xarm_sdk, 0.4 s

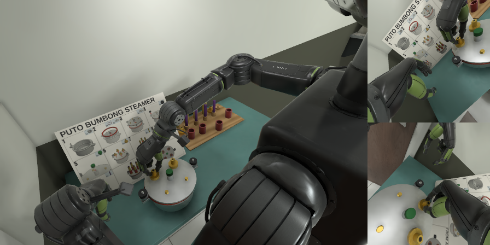R 404 193 941, 0 0 -100, 19 98 0, 5, tips 13 33 125, 16 60 126, 6 45 74, -10 41 65, -22 39 59. L 369 369 972, 0 0 -100, -93 36 0, 41, tips 15 -19 124, 23 -75 125, 6 -75 125, -10 -40 66, -22 -39 60. Base. Camera 11 356 1470, 61 -49 -62, -66 -75 -6
right.set_servo_cartesian([403.6, 193.1, 941.4, 180.0, -0.3, 168.8])
right.set_gripper_position(43)
right.move_thumb(12.7, 32.5, 124.8)
right.move_index(16.4, 59.7, 125.9)
right.move_middle(6.5, 45.1, 74.4)
right.move_ring(-10.2, 40.8, 65.3)
right.move_little(-21.9, 39.5, 59.1)
left.set_servo_cartesian([368.8, 369.2, 972.0, -180.0, 0.1, -110.8])
left.set_gripper_position(359)
left.move_thumb(15.1, -19.3, 124.0)
left.move_index(23.4, -74.7, 125.3)
left.move_middle(6.5, -75.0, 125.0)
left.move_ring(-9.7, -40.0, 66.5)
left.move_little(-21.5, -39.4, 60.0)
base.move(0.0, 0.0, 0.0)

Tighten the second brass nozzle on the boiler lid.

right.set_servo_cartesian([403.6, 192.8, 941.3, 180.0, -0.2, 168.7])
right.set_gripper_position(105)
right.move_thumb(9.5, 28.7, 124.9)
right.move_index(21.3, 64.0, 125.9)
right.move_middle(6.5, 45.0, 74.3)
right.move_ring(-10.2, 40.8, 64.6)
right.move_little(-21.7, 39.5, 59.2)
left.set_servo_cartesian([368.9, 369.0, 972.0, -180.0, 0.2, -110.8])
left.set_gripper_position(361)
left.move_thumb(15.2, -19.1, 124.1)
left.move_index(23.4, -73.9, 124.8)
left.move_middle(6.0, -75.0, 125.1)
left.move_ring(-9.7, -40.5, 66.1)
left.move_little(-21.4, -38.9, 59.7)
base.move(0.0, 0.1, 0.0)
